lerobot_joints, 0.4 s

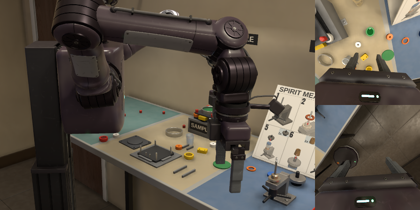R joints 7 131 -11 104 -77 39 103, 363 -495 1120, 0 0 -100, 0 -100 0, 110. L joints 117 29 -121 97 -70 22 -9, 505 144 983, 0 1 -100, 27 -96 -1, 54. Torso joints 729. Base. Camera 166 -1159 1485, 7 95 -31, 100 -7 1
{"right_j1.pos": 7.2, "right_j2.pos": 131.4, "right_j3.pos": -10.5, "right_j4.pos": 104.5, "right_j5.pos": -76.7, "right_j6.pos": 39.2, "right_j7.pos": 102.6, "right_grip.pos": 100, "left_j1.pos": 117.4, "left_j2.pos": 28.6, "left_j3.pos": -121.2, "left_j4.pos": 96.8, "left_j5.pos": -70.3, "left_j6.pos": 21.6, "left_j7.pos": -9.0, "left_grip.pos": 49, "t1.pos": 729.3, "forward.pos": 0.0, "left.pos": 0.0, "turn_left.pos": 0.0}

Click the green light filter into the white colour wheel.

{"right_j1.pos": 7.5, "right_j2.pos": 131.4, "right_j3.pos": -10.8, "right_j4.pos": 104.6, "right_j5.pos": -76.8, "right_j6.pos": 39.2, "right_j7.pos": 102.5, "right_grip.pos": 100, "left_j1.pos": 109.8, "left_j2.pos": 23.3, "left_j3.pos": -124.9, "left_j4.pos": 80.7, "left_j5.pos": -66.3, "left_j6.pos": 21.7, "left_j7.pos": -15.5, "left_grip.pos": 49, "t1.pos": 729.3, "forward.pos": 0.0, "left.pos": 0.0, "turn_left.pos": 0.0}
